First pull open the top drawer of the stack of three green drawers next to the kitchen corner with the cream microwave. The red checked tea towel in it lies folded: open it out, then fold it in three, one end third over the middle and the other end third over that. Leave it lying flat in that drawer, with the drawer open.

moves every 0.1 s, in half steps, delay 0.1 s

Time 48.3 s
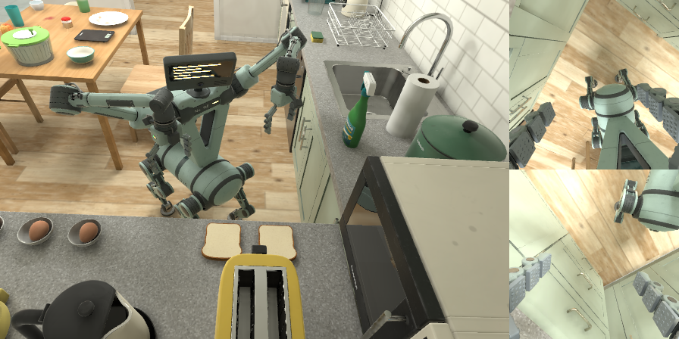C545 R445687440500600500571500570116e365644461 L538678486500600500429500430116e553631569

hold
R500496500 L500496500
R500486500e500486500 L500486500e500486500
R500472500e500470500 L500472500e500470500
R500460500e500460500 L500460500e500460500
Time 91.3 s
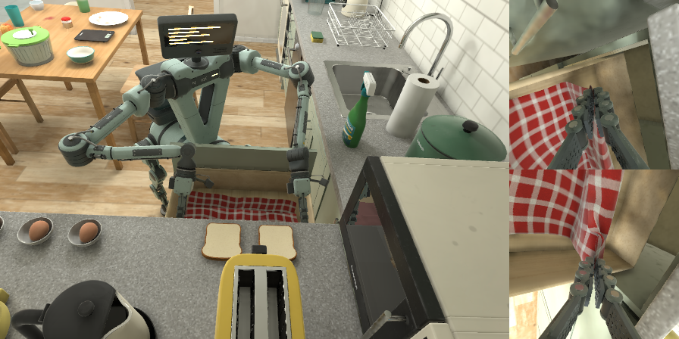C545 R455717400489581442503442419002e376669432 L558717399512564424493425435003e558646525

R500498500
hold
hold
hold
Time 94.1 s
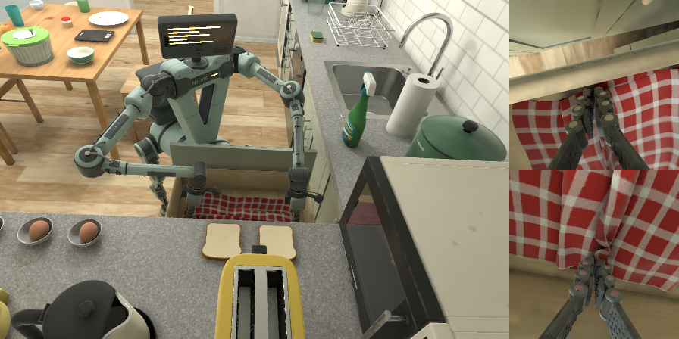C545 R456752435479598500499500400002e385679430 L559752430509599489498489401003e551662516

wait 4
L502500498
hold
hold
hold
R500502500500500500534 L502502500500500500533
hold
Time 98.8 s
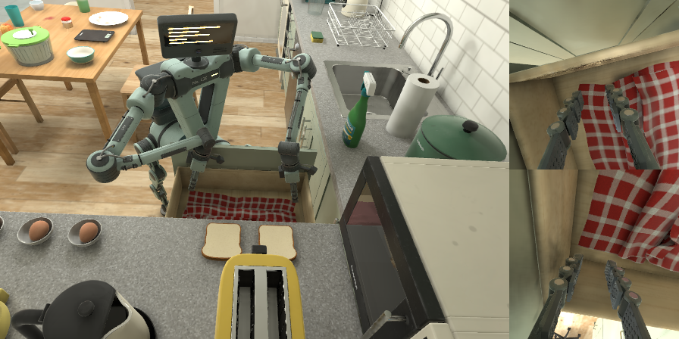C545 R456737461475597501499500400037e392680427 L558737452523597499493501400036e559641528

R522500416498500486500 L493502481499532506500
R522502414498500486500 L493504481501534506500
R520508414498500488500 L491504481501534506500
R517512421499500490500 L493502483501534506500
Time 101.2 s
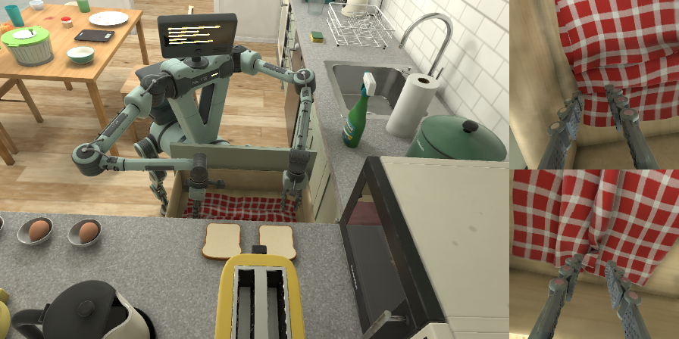C545 R463739431489599500499500400037e385676429 L553743442500599489400500500036e563656529

hold
hold
R492506487501500504500 L499504476496500501500
R484510472501500508500 L497506450492500501500
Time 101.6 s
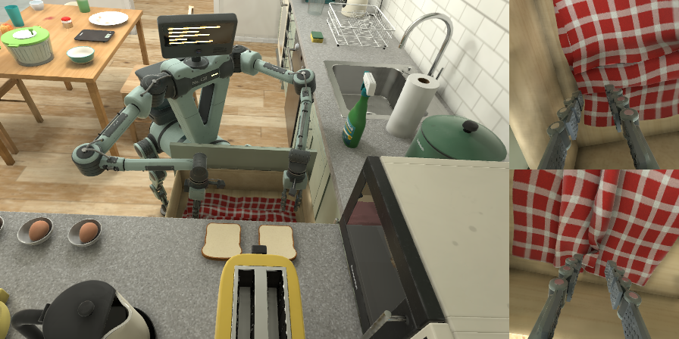C545 R463739431489599500499500400037e385676429 L553742442500599489400500501036e563656529

R478516461502500512500 L494508430490500499500
R475520455500500514500 L494510420486500500500e457524452
R476530461500500512500 L495520424486500500500
R482538470499500510500e512502496 L495530438488498500500
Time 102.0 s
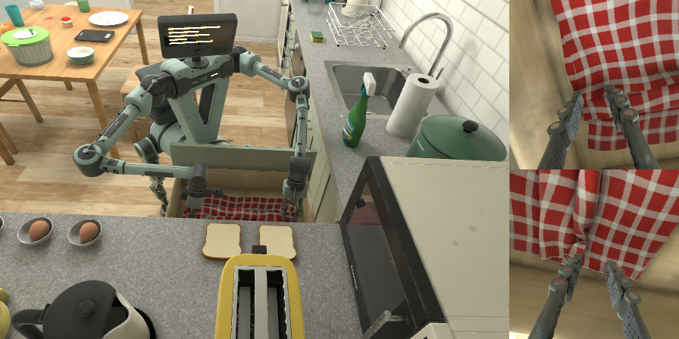C545 R459743423481598501498501400037e386677429 L552744428499598482400499501036e556661521

R489542481e510508499 L496536460492498499500
R497540490498500502500e506514501 L499536478
R498532498e506512501 L501528490498500498500
R500518500e504504499 L499520496
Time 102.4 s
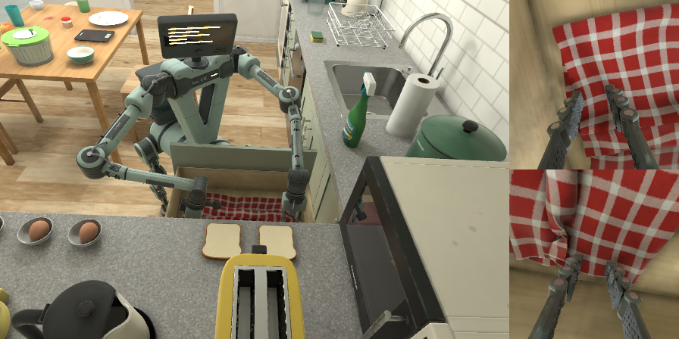C545 R456752419476597501498501400037e387679429 L552751419499597477400499501036e549668515

R500508500 L500510500
hold
hold
hold
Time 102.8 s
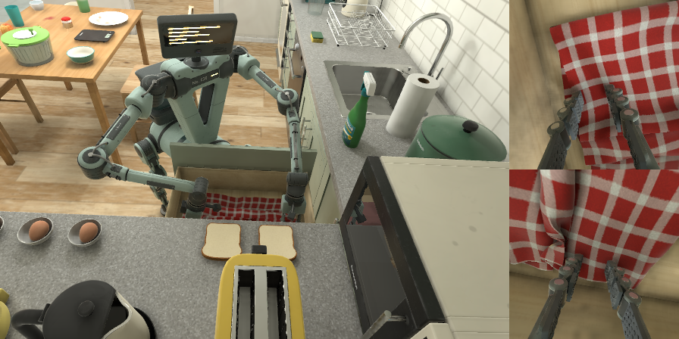C545 R456753419476597501498500400037e388680429 L552753418500597476400500501036e548670514

L500506500
R500506500500500500490 L500508500500500500490
R500506500500500500490 L500510500500500500490
R500508500500500500490 L500510500500500500490
L496512501
R500510500 L494512501
R500512500500500502490 L492514501502500500490
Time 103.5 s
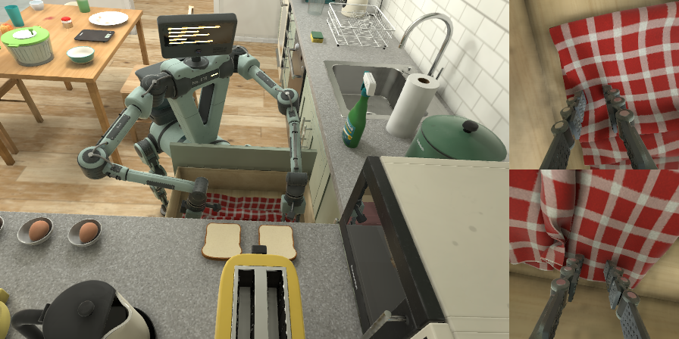C545 R456753419476597501499500400029e388680429 L551753418500597475400500501027e548670515

R498512500500500502490 L492514501502500500490
R498512498500500500490 L488516502502500502490
R498514498500500500490 L488516502502500502490
R498514498500500500492 L486516502502500500491
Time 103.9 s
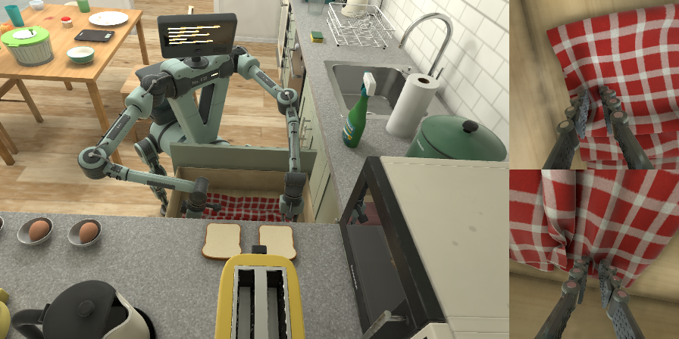C545 R456753419476597501499500400014e388680429 L550753418500597476400500501016e548670514

R498512498500500502495 L486516502500502500492
L490514501500502502494
L496514503502500502500
hold
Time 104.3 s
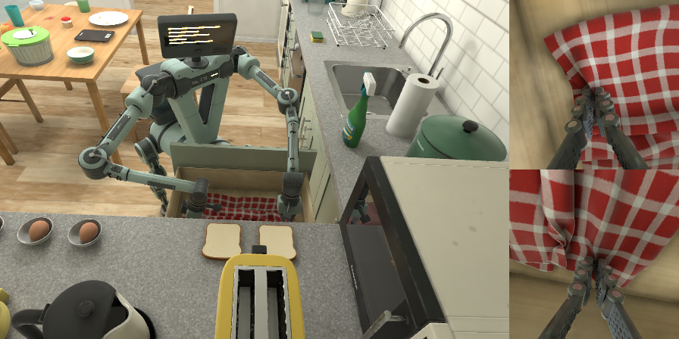C545 R457754419476597501499500400006e388680429 L548754418500597475400500501004e548670515

hold
R496512501500500500490
L496514503502500502490
hold
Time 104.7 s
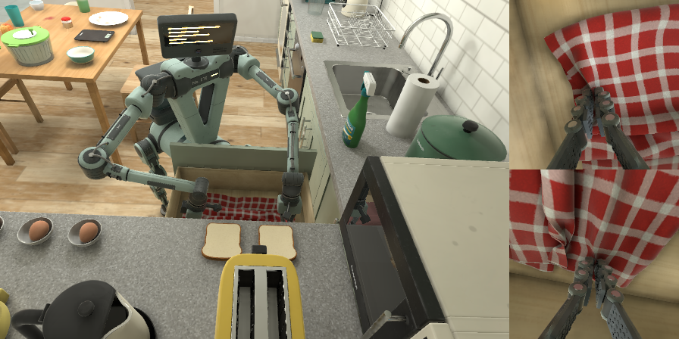C545 R456754419476597500499500400004e388680429 L548754418500597475400500501004e548670514

hold
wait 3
R498504498 L498504500
R496494499 L498494500500500500500
R496478499 L500478498
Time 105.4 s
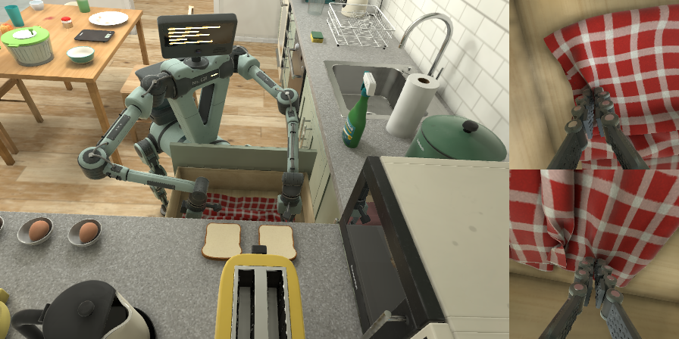C545 R456753418476597500499500400003e388680429 L548753418500597476400500501003e548669515

R498464500502502498500 L502464498498500500500
R500466500 L502466500
R498478500500500500500 L502476500
R498490498
